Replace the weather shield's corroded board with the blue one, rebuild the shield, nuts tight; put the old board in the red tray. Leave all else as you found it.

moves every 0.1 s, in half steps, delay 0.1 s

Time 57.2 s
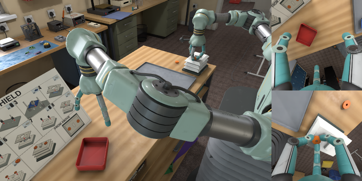C538 R587635501500600500552500586019t500482647i514509646m485510646e657581498 L464606365500600500554500584142t500582647i571459647m429459647e510557311

R501494496500354500500e493476496
R501496496500362500500
R501496496500402500500
R501496496
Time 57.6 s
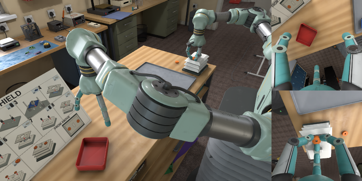C538 R587635501500600500462500593019t500482647i514509646m484510646e658577498 L464606365500600500554500584142t500582647i571459647m429459647e510557311

Rt500511495i491489494m508493495
Rt500512495i490488493m510492494
Rm511491494
R501496496500504500500t500509496i492491495m508493496
R501496496500516500500t500503499i497497499m503498499
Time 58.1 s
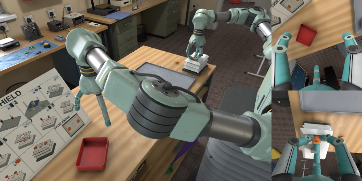C538 R587635501500600500457500590019t500482647i514509646m484510646e658577498 L464606365500600500554500584142t500582647i571459647m429459647e510557311

R501496496500536500500t500499500i501500500m499500500
R501496496500574500500t500498500i502501500m498501500
R501496496500610500500t500497500i503501500m497501500
R501498498500634500500t500496500i503502500m496501500
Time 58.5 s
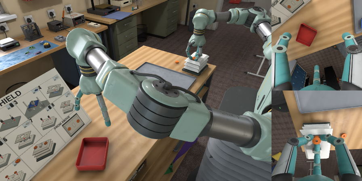C538 R587635500500600500475500597023t500481647i516510647m483512647e658577498 L465606365500600500554500584142t500582647i571459647m429459647e510557311

R501498498500644500500t500495500i505503500m495502500
R503498500500646500500i504502500m498500500
R501498498500646500500m499500500
R501498498500644500500
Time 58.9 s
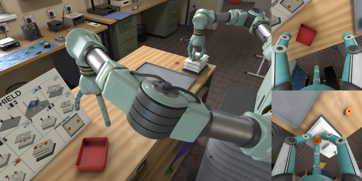C538 R587635500500600500556500583033t500476647i520512647m478513647e657580498 L464606365500600500554500584142t500582647i571459647m429459647e510557311

R500496497500644500500
R501496498500644500500
R501498498500644500500
R501498498500644500500
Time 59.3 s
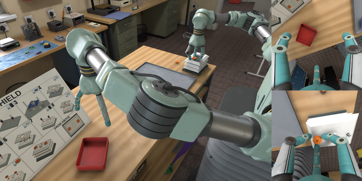C538 R587635500500600500600500509034t500475647i521513647m478513647e657583498 L464606365500600500554500584142t500582647i571459647m429459647e510557311

R501498498500644500500
R501496498500644500500
R503498497500644500500
R500498497500644500500
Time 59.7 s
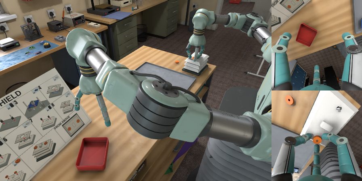C538 R587635500500600500562500422034t500475647i521513647m478513647e657587499 L464606365500600500554500584142t500582647i571459647m429459647e510557311

R501498496500644500500
R500496497500644500500
R503496497500646500500
R501498498498646499500
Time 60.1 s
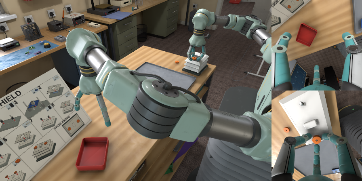C538 R586635500499600500490500401034t500475647i521513647m478513647e656589499 L464606365500600500554500584142t500582647i571459647m429459647e510557311

R501498498500644500500
R501498498500644500500
R501498498500644500500
R501498498500644500500
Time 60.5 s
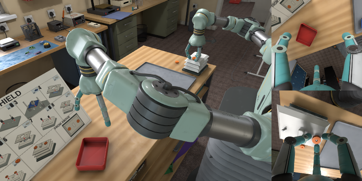C538 R587635501500600500416500445034t500475647i521513647m478513647e656593499 L464606365500600500554500584142t500582647i571459647m429459647e510557311

R501498498500636500500
R503496497500596500500e492508501
hold
hold
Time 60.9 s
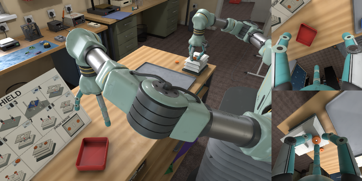C538 R587635501500600500403500526034t500475647i521513647m478513647e655596499 L464606365500600500554500584142t500582647i571459647m429459647e510557311

R501498498
R501498498
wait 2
R501496498500498500500t500506500i495497500m504497500
R501496498500496500500
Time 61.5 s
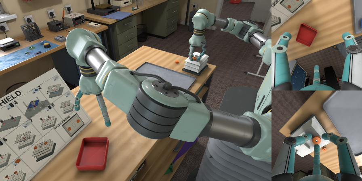C538 R587635501500600500404500528034t500475647i521513647m478513647e655596499 L464606365500600500554500584142t500582647i571459647m429459647e510557311

R500498497500496500500t500506500i495497500m504497500
R500498497500494500500t500506500i495497500m504498500
R500498497500492500500t500502499i495497499m504498500
R501498498500482500500t500501499i499499499m505498500
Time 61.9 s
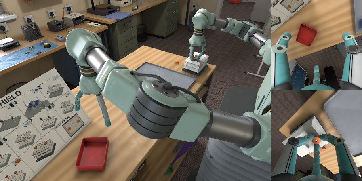C538 R587635501500600500403500525022t500481648i516510647m483510647e655596499 L464606365500600500554500584142t500582647i571459647m429459647e510557311

R501498498500444500500t500506497i494496497m505497497
R501498498500400500500t500511496i490493495m509495495
R503496497500368500500t500513495i487492493m511494493
R501496498502356501500t500511495i489492494m510495495
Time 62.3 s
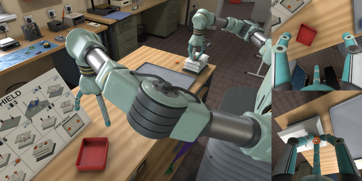C538 R587635501500600500401500486020t500482647i515510647m484509646e655594499 L464606365500600500554500584142t500582647i571459647m429459647e510557311

R501496498502354501500t500511495i488491493m511494494
R500496497500352500500t500512495i487490493m512493494
R500496497500352500500i487490492m512492493
R498496499500354500500
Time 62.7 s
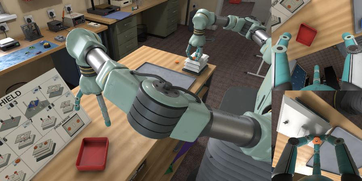C538 R587635500500600500459500409019t500482647i515510647m485509646e656590499 L465606365500600500554500584142t500582647i571459647m429459647e510557311

R498496499500354500500t500513494
R500496497500354500500
R498496499500352500500
R500496497499354502500
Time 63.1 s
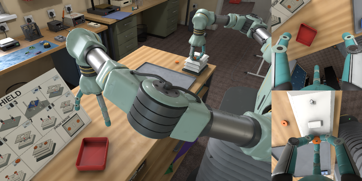C538 R587635500500600500545500411019t500483647i515510647m485509646e657586499 L465606365500600500554500584142t500582647i571459647m429459647e510557311

R500496497499354502500
R500496497502354501500
R500496497502352501500
R501496496500352500500
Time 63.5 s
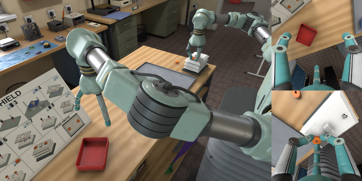C538 R587635501500600500595500469019t500483647i515510647m485510646e657584499 L465606365500600500554500584142t500582647i571459647m429459647e510557311

R501494496500354500500
R500494494500354500500t500512495i487489492m512491493
R501494496500354500500
R501494496500354500500
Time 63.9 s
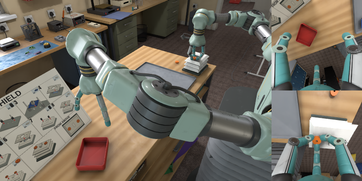C538 R587635501500600500584500555019t500483647i515510647m484509646e657582498 L464606365500600500554500584142t500582647i571459647m429459647e510557311

R501496496500354500500
R501496496500354500500
R501496496500352500500
R501494496500362500500
